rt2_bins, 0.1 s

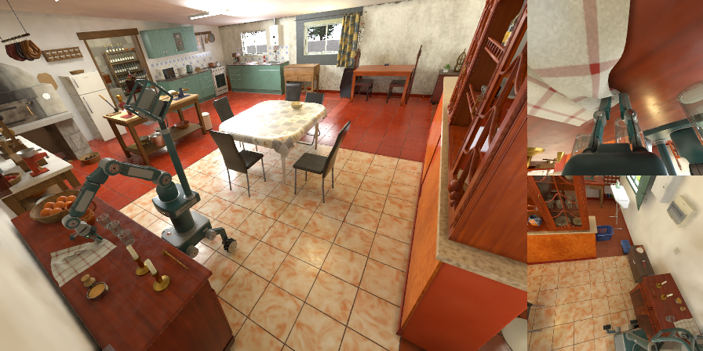R 538 52 16, -25 9 -96, -57 -82 7, 11. Base. Camera 614 1484 1000, -64 -53 -56, -58 81 -10

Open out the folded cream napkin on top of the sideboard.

0 129 129 129 117 135 129 215 128 128 128
